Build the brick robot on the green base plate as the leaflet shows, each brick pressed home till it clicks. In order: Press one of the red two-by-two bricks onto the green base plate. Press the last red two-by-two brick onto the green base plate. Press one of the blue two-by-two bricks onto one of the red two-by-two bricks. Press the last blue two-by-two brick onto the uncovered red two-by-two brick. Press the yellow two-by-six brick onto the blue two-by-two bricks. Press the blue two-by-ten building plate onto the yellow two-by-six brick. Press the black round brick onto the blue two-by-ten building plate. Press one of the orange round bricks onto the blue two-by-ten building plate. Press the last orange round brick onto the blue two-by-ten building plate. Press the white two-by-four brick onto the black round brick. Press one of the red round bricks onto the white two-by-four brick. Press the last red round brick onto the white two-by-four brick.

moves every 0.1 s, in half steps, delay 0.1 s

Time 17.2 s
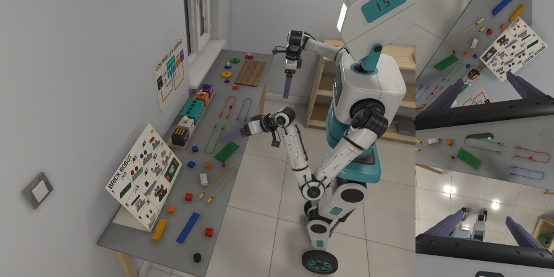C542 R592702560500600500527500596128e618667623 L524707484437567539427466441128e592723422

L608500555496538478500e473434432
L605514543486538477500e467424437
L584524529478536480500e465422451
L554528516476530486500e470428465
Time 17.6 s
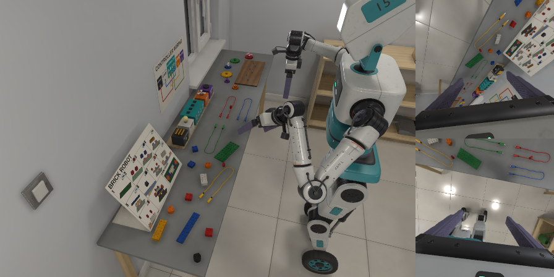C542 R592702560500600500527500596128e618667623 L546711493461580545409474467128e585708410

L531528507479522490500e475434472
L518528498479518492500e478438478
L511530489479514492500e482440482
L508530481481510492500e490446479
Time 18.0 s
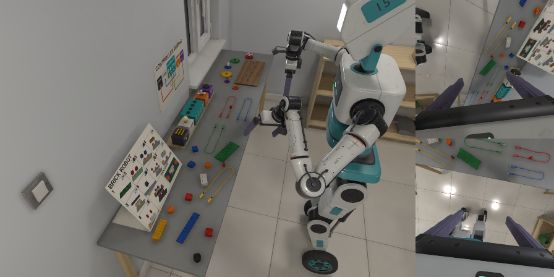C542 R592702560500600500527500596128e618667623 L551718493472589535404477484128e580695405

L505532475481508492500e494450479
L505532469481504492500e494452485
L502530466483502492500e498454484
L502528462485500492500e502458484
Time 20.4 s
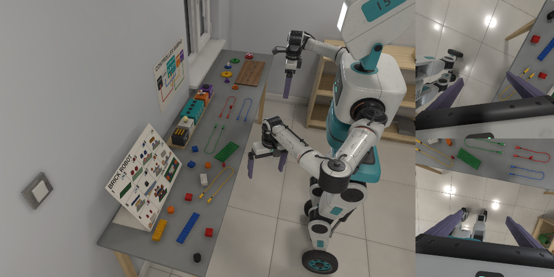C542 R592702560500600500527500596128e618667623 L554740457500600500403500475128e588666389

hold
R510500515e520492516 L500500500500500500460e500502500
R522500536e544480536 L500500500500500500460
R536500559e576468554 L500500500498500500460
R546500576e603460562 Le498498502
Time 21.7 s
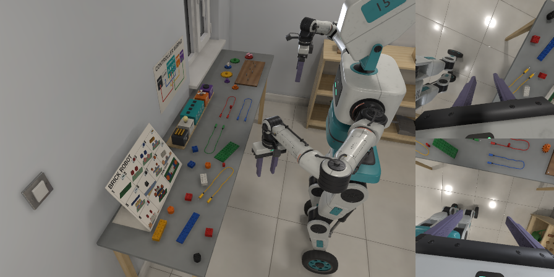C542 R618702602499600499526501596128e678663642 L554740457500600500403500475052e588666389

R544500578
R539498566
R529498547
R517500530
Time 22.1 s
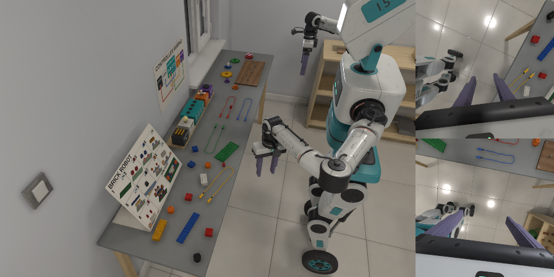C542 R627702618500600499527501596128e694665639 L554740457500600500403500475052e588666389

R508500515
hold
hold
hold
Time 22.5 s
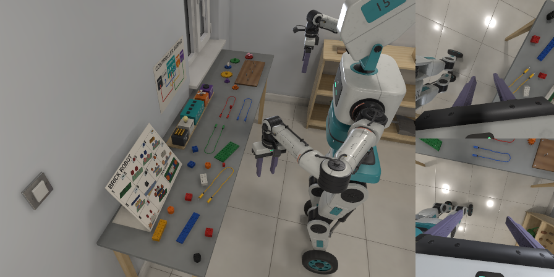C542 R629702620500600500527500596128e695665638 L554740457500600500403500475052e588666389

B503500500
B511500500
B522500500
B534500500
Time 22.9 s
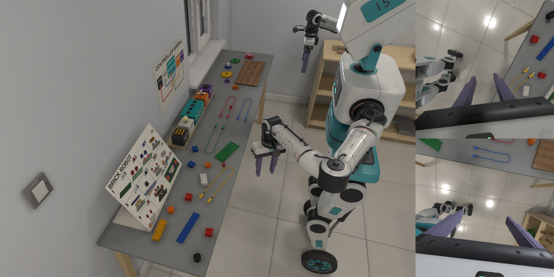C542 R626702621499600500527500596128e691665640 L552739457499600500403499476052e583666391

B545500500
B553500500
B559500500
B563500500
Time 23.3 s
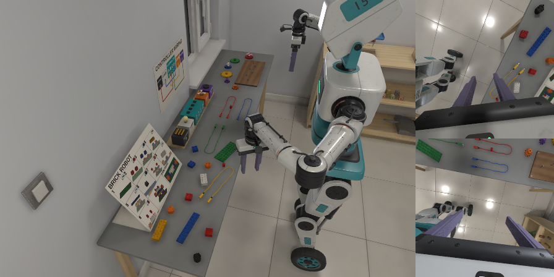C542 R606702627500600500527500596128e669665646 L532740463500600500403500475052e562666397

B565500500
B564500500
B562500500
B557500500
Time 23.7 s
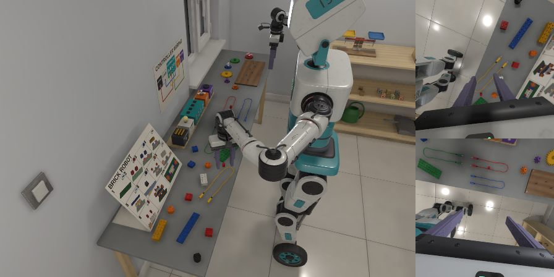C542 R579702634500600500527500596128e642665653 L504740470500600500403500475052e535666404

B549500500
B540500500
B530500500
B519500500
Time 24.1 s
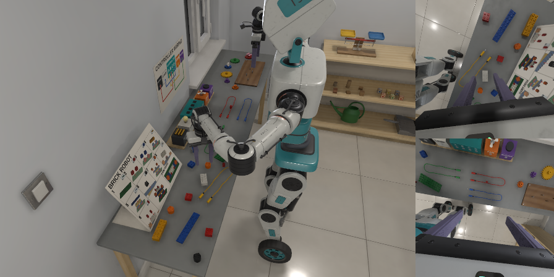C542 R559702640500600500527500596128e624665658 L485740476500600500403500475052e517666409

B508500500
hold
hold
hold
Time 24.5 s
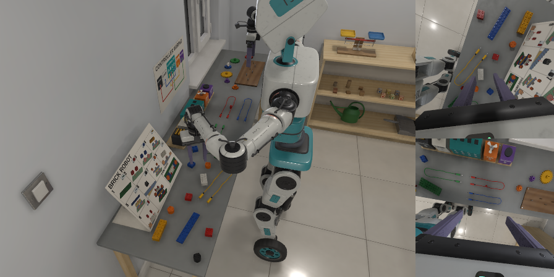C542 R556702640500600500527500596128e623665659 L482740477500600500403500476052e515666410

hold
hold
hold
L502510482500504500500
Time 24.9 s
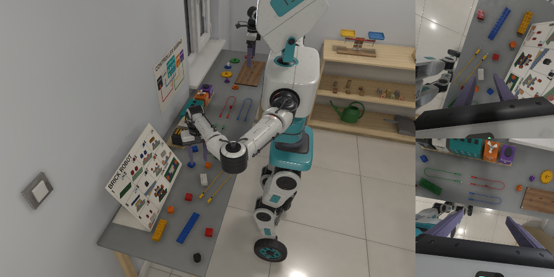C542 R556702641500600500527500596128e623665659 L482740477500600500403500476052e515666410

L506522461500508500500
L512536438500510500500
L514544422500514500500
L515548412500516500500
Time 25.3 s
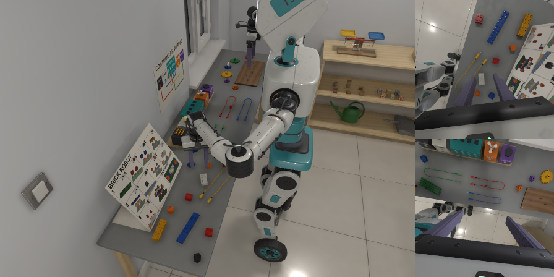C542 R556702641500600500527500596128e622665659 L483745467500600500402500482052e525668403

L517550410500516500500
L517550410500516500500
L516550408498518500500
L515550408498518500500
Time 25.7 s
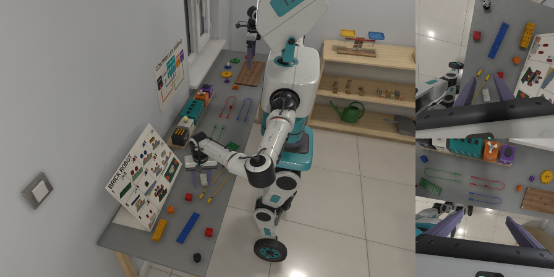C542 R556702641500600500527500596128e623665659 L487756447500600500400500494052e540668396

L513550410500516502500
L515550410500516500500
L515548412500516500500
L514546420500516500500
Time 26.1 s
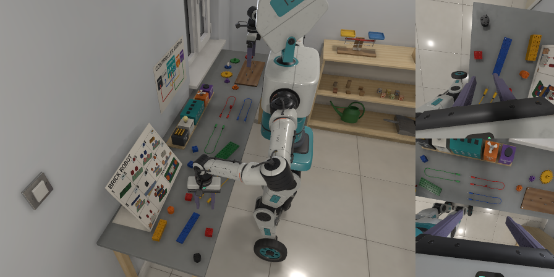C542 R556702641500600500527500596128e623665659 L490767427500600500400500507052e549667393

L513544432498514502500
L508536459498508502500
L502526482
L500514496
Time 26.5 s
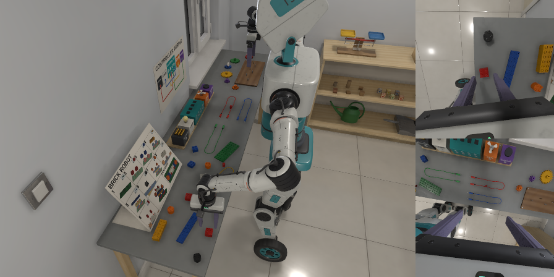C542 R556702640500600500527500596128e623665659 L492776415500600500401500515052e550667393

L500506500
hold
hold
hold
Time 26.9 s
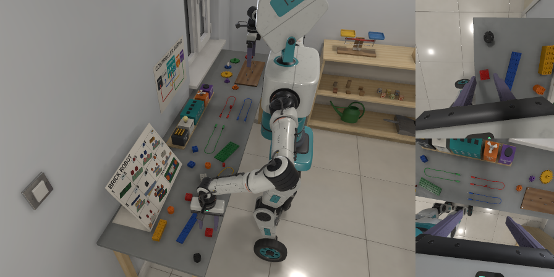C542 R556702641500600500527500596128e622665659 L492778415499600500401499515052e550667393

L500514502
L500530502
L500542502
L500544502
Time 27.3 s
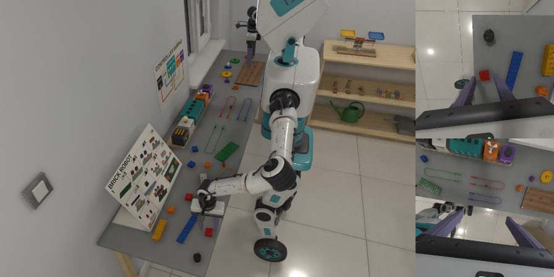C542 R556702641500600500527500596128e622665659 L492783416500600500401500515052e546668394

L500536502
L500524500
hold
hold
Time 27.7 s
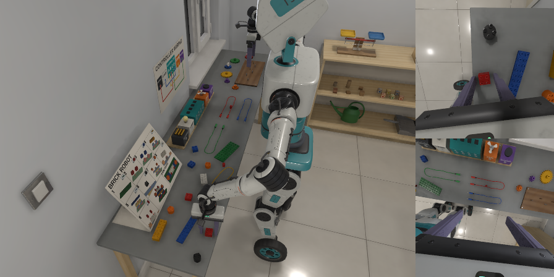C542 R556702641500600500527500596128e622665659 L492789416500600500401500515052e543669395

hold
L500500500500500500460
L500500500500500500460
L500500500500500500460
hold
L500500500500500500469
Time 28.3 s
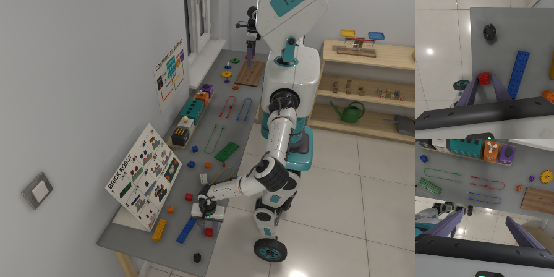C542 R556702641500600500527500596128e622665659 L492789416499600500401500515031e543669395

hold
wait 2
L500478500
L503456508500502498500
L510450537500506498500
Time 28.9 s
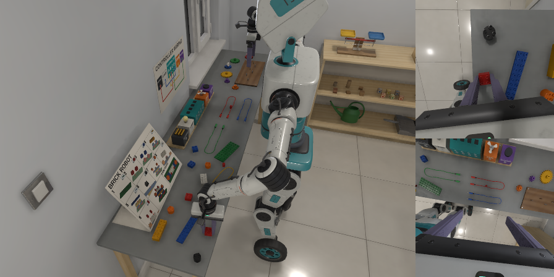C542 R556702640500600500527500596128e622665659 L492784416500600500401500516031e545668394

L515458569500510500500
L522476590500510500500
L525492600500510498500
L525500604502512498500
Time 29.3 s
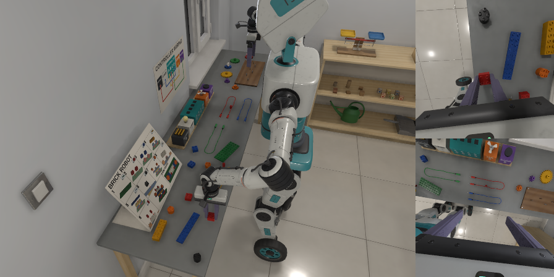C542 R556702641500600500527500596128e622665659 L497778434500600499403500523031e544668394

L523502606502512500500
L525502606500512500500e436518523
L525500606500512500500e425518534
L523500604502510500500
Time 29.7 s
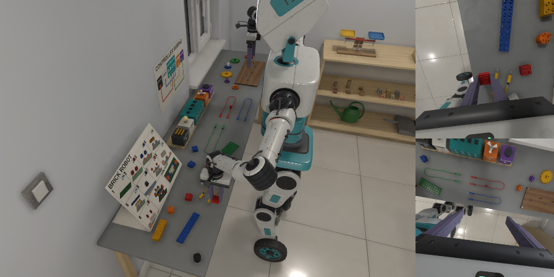C542 R556702641500600500527500596128e623665659 L502778457500600499405500532031e531672400

L525502604502510498500
L525502606502512500500
L523500608502512500500
L523500606500512500500
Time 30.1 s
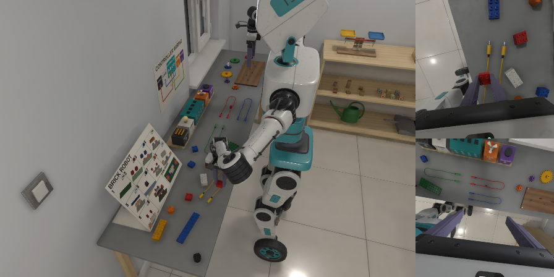C542 R556702641500600500527500596128e622665659 L507779480500600500408500540031e513679413

L525502604500512500500e425530590
L525500604502510500500e434528599
L523498604502510500500
L523498604502512500500
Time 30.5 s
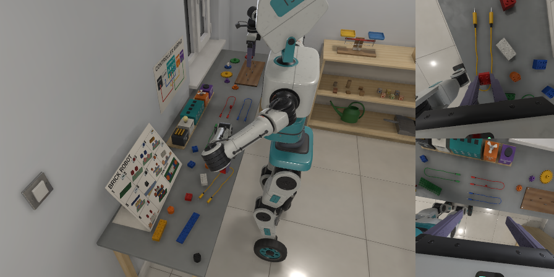C542 R556702641500600500527500596128e622665659 L513779503500600500412500547031e499686434

L525500604500512500500
L525500604500512500500
L525500604502512500500
L525498604502512500500e489512610
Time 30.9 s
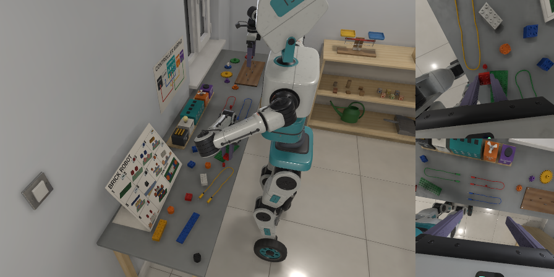C542 R556702641500600500527500596128e622665659 L518779526500600500417500555031e493692458

L525500604502510500500
L520508594502510500500
L518520577502510500500
L511526543
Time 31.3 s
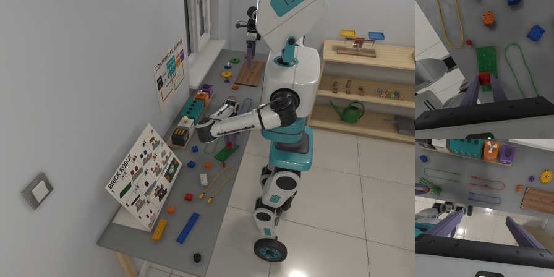C542 R556702641500600500527500596128e622665659 L523781546501600500421501561031e494695479

L503526514
L500518500
L498508498500500500500
hold
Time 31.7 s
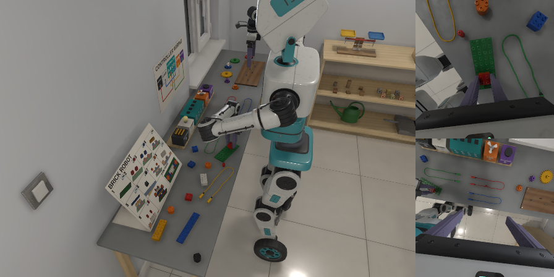C542 R556702640500600500527500596128e622665659 L524784548500600500421500562031e495698481

L500502500
hold
hold
hold
L498504502
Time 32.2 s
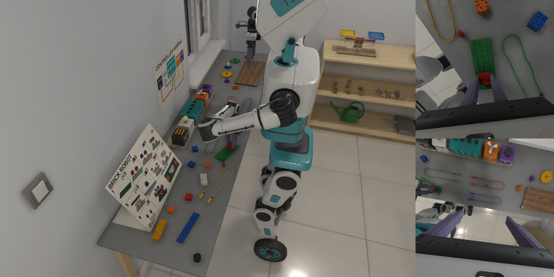C542 R556702641500600500527500596128e622665659 L524785548500600500421500562031e495698481

L496508502
L496508502
L498506500
hold
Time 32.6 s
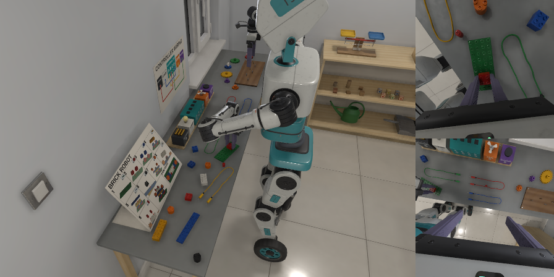C542 R556702641500600500527500596128e622665659 L523786548500600500422500562031e495698481

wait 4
L500504500
L500510500
L500514500
L500516500
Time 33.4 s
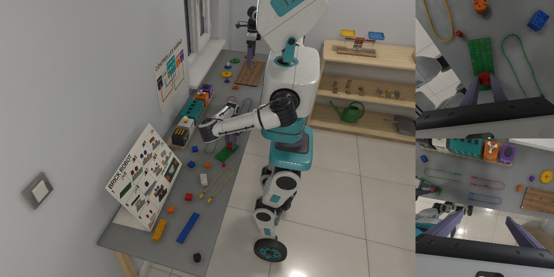C542 R556702640500600500527500596128e622665659 L523787548500600500421500562031e496699481

L500514500
L500516500
L500518500
hold
L500518500500500500500
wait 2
L500504500
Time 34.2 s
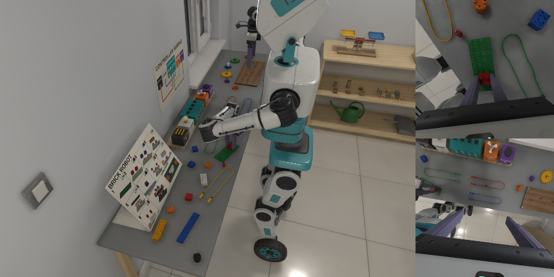C542 R556702640500600500527500596128e623665659 L523787548500600500422500562031e496699482

L502506500500500500515
hold
hold
hold
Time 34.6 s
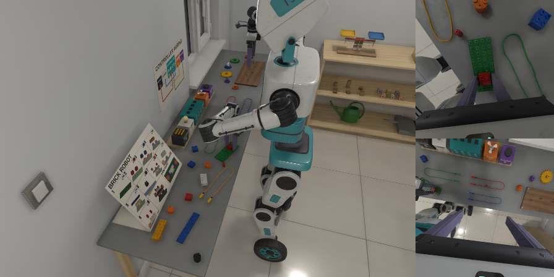C542 R556702641500600500527500596128e622665659 L523788548500600500422500562046e496699482

L500498502
L498480500
L493460493
L476460466500494500500
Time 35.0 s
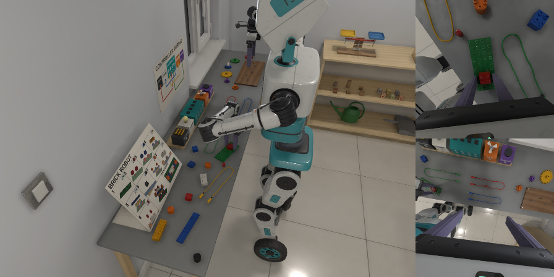C542 R556702641500600500527500596128e622665659 L523784548500600500422500562046e495697481

L459470438500488500506
L447482419500486500500
L443490414500486500500
L443494413498486500500
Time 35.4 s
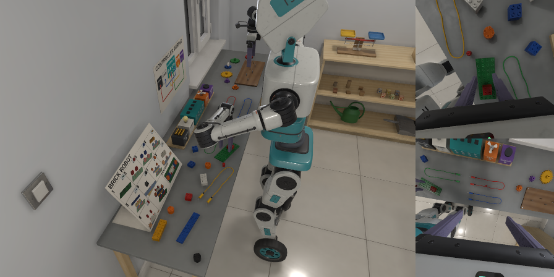C542 R556702640500600500527500596128e622665659 L512779532500600501416499554050e492692462

L444494411498486498500e507468409
L444496409500486500500
L444496409500486500500
L442498410498486500500
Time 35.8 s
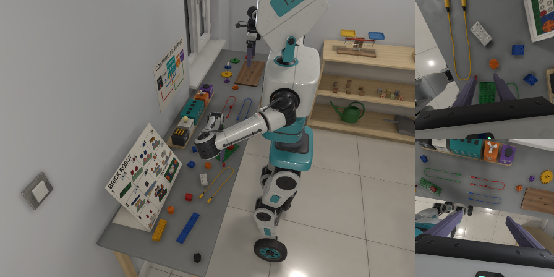C542 R556702641500600500527500596128e623665659 L500778512500600500411500545052e495686441

L440496412498486500500
L442496412500486500500
L444496411500486500500
L444496411498486500500
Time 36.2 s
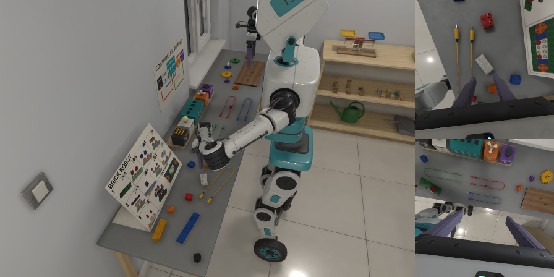C542 R556702641500600500527500596128e623665659 L487777493500600500406500535052e503681425

L442496412498486500500
L442496412500486500500e532480458
L442496412500486500500e528480465
L447496417500486500500e525486471
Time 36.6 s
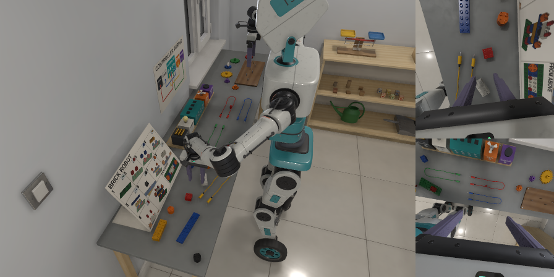C542 R556702641500600500527500596128e623665659 L474776474500600500403500525052e510677415

L456500428498488500500e518490480
L471508455
L488514481
L498512496500500502500
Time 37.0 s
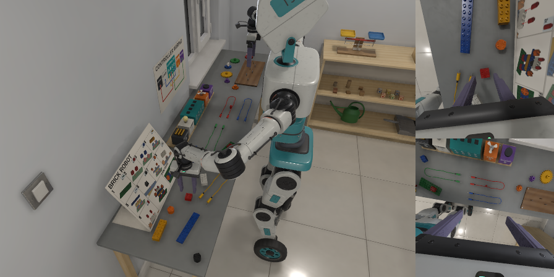C542 R556702641500600500527500596128e622665659 L468777463501600500402501520052e512676413

L498506500
hold
L500502500
hold
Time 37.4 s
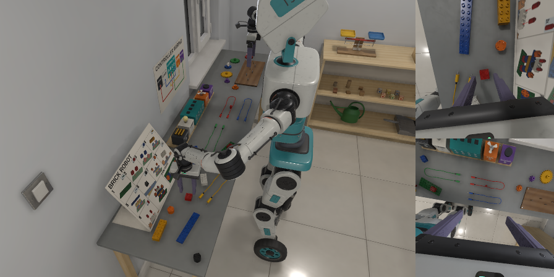C542 R556702641500600500527500596128e622665659 L468778463500600500402500520052e512677413

hold
L500512500
L500528500
L500540500
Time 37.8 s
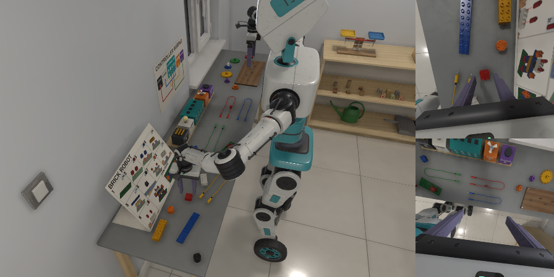C542 R556702641500600500527500596128e622665659 L468781463500600500402500520052e512678414

L500542500
L500534500500500500500
L500522500
L500510500
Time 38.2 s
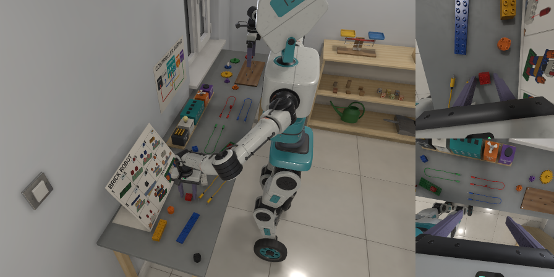C542 R556702641500600500527500596128e622665659 L468788463500600500402500520052e510681416

hold
hold
L500500500500500500460
L500500500500500500460
L500500500500500500460
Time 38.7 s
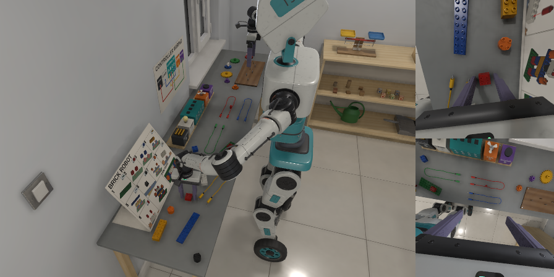C542 R556702641500600500527500596128e622665659 L468789463500600500402500520043e510681416

L500500500500500500460
L500500500500500500490
L500500500500500500490
L500500500500500500490
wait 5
L500478502
L505458508500502500500
